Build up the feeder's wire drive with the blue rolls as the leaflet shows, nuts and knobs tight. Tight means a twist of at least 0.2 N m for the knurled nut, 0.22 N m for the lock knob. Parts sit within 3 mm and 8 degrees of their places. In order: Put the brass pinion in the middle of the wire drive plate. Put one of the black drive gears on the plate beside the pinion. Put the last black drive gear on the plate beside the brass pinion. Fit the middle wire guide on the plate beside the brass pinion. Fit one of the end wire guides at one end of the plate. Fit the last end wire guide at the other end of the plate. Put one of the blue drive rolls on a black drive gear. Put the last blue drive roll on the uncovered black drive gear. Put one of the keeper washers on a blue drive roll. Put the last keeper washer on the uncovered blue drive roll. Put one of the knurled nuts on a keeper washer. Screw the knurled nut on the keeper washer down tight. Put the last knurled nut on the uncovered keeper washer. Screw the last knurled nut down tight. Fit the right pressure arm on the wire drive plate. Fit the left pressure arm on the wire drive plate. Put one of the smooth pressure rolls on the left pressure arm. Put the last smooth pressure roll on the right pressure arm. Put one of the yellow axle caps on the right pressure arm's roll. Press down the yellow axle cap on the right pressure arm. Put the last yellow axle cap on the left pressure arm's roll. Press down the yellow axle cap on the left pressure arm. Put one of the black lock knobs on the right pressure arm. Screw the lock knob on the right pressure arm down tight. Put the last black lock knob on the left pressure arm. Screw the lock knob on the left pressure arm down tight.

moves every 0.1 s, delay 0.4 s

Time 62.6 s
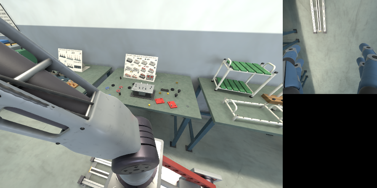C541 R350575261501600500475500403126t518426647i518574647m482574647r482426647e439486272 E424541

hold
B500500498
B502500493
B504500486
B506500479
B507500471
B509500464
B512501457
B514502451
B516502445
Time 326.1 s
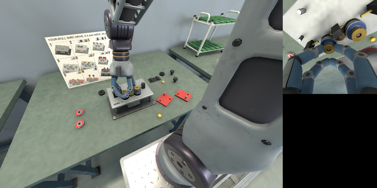C549 R480582323497596472599500489018t518481645i518515646m482504646r482495646e528469277 E476548

R500499500500503500500
R499499500500506500500
R499499500501508500500
R499499500501509500500
R499499500500508501500
R499499500500506501500
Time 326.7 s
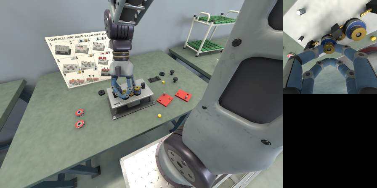C549 R480582323497596472599500487018t517481645i518515646m482504646r482495646e528469277 E476548

R500499500500503500500
hold
hold
hold
hold
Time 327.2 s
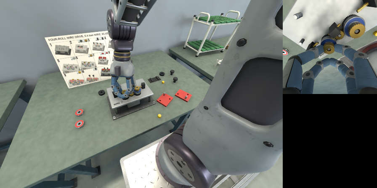C549 R480582323493596473597500474018t517481645i518515646m482504646r482495646e529469276 E476548

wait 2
Rt502531483i499456470
Ri499456470
Ri498456470
Ri498456470
Ri498456470
R500498500500502500500i498456470
R499498500500504500500i498456470
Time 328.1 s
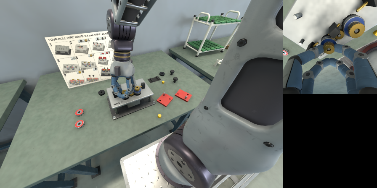C549 R480582323493596473597500474018t517481645i518515646m482504646r482495646e529469276 E476548

R499499500500506500500i498456470
R499499501500509500500i498456470
R499499501501509500500i498456470
R499499501501509500500i498456470
Ri498456470
Ri498456470
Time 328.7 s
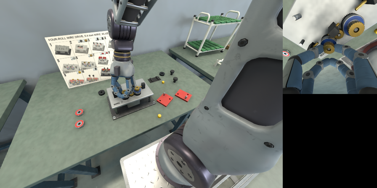C549 R480582323492596473595500470018t517481645i518515646m482504646r482495646e529469276 E476548

Ri498456470
Ri498456470
Ri498456470
R500498500500502500500i498456470
R500499500500503500500i498456470
R500499500500504501500i498456470
R499499501500506501500i498456470
R499499501500507500500i497456470
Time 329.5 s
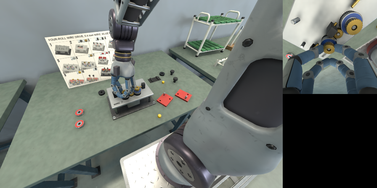C549 R479582323490596474592500462018t517481645i518515646m482504646r482495646e530469275 E476548

R499499501500507500500i497456470
R500498500501506500500i497456470
R499499498t500529484i497456470
Ri497456470
Ri498456470
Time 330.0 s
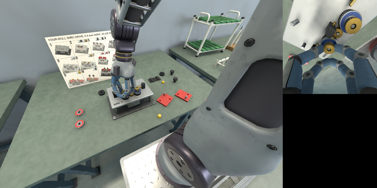C549 R479582323488596474590500456018t517481645i518515646m482504646r482495646e531469274 E476548

Ri498456470
Rt500523489i498465480m500466476r500534477
Rt500508497i499487495m500487494r500513494
Rt500499500i500499500m500499500r500501500
Ri500500499m500501500r500500499
Ri500500499r500500499
Rt500500499i500499499m500500499r500500499
Rt500498500i500501500m500502499r500498500
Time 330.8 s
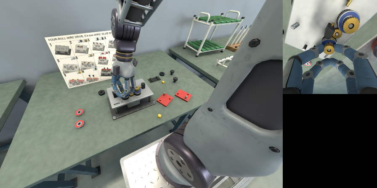C549 R479582323486596476587500451017t519482645i518515646m482504646r482495646e531469273 E476548

Rt500493500i500505500m500507500r500493500
Rt500491501i500506500m500511500r500489500
Rt500494501i500504500m500513500r500487500
Rt500499501i500501500m500511500
Rt500502501
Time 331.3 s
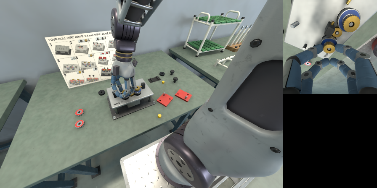C549 R479582323486596476587500451025t519478645i518519646m482507646r482491646e531469273 E476548

Rt500503501
Rt500503500
Rt500503500
hold
R500499500t500502500
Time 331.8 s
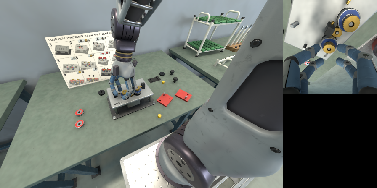C549 R479582323486596476587500451035t519472647i518523646m482522646r482478646e531469273 E476548

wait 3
R500497500
R500491500
R500482500
R500471500
R500463500
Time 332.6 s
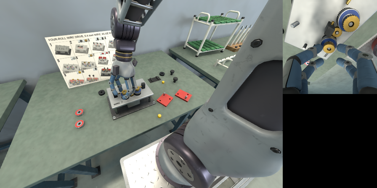C549 R479582323486596476587500451030t519477647i518523646m482523646r482477646e531469273 E476548

R500466500
R500475500
R500488500
hold
R500500500
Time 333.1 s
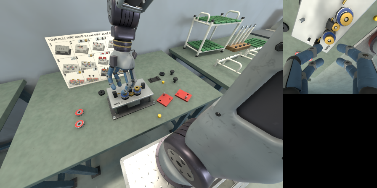C549 R479573323486596476587500451030t519477647i518523646m482523646r482477646e535468268 E476548

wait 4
R500501500
hold
hold
hold
B500503500
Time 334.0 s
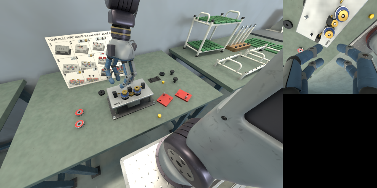C549 R479564323486596476587500451030t519477647i518523646m482523646r482477646e536468266 E476548

B500512500
B500526500
B500540500
B499552500
B499561500
B500566500
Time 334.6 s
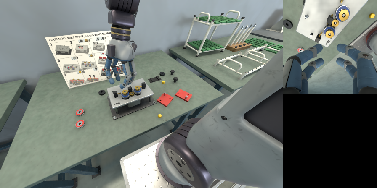C549 R479565323486596476587500451030t519477647i518523646m482523646r482477646e536468266 E476548

B500568500
B499567500
B499563500
B500556500
B500545500
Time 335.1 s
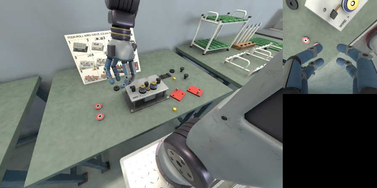C549 R479565323486596476587500451030t519477647i518523646m482523646r482477646e536468266 E476548

B500533500
B500519500
hold
hold
hold
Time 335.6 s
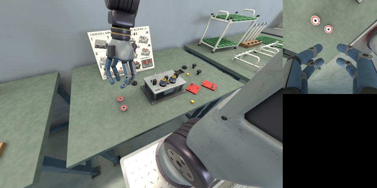C549 R479565323486596476587500451030t519477647i518523646m482523646r482477646e537468266 E476548

hold
hold
R506501502t500498500i500502501m500502501r500498501
R515502505500499500500t500495500i500505501m500506501r500494501
R528503510501496500500t500492500i500508500m500509500r500491500
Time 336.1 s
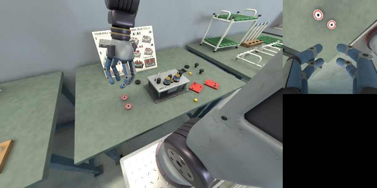C549 R479565323486596476587500451030t519477647i518523646m482523646r482477646e536468266 E476548

R539504513503493501500t500490500i500510500m500511500r500489500
R550505516504487501500t500489500i500512500m500511500r500489500
R558505519506482502500t500489500i500512500m500511500r500488500
R562505521507479501500t500489500i500512500m500511500r500488500
R564505521508477501500t500489500i500512500m500512500r500488500
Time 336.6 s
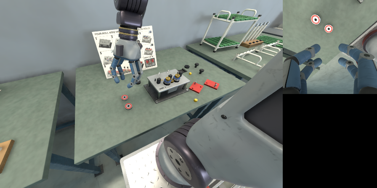C549 R486565326487596476589501454042t519470647i518529647m482529647r482471647e537468265 E476548

R563505521507476501500t500489500i500512500m500512500r500489500
R564505521507476500500t500491500i500510500m500510500r500490500
R564506521507477499500
R564507521507477499500
R563508522506476499500
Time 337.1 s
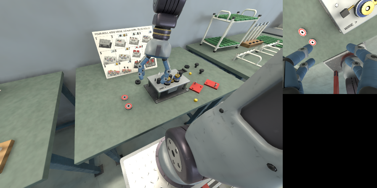C549 R516568335489598482599509485078t519453647i518547647m482547647r482453647e537468261 E476548

R563510522506476499500
R563512521506476498500
R563514521506476498500
R562517521505476498500
R560521521505477498500
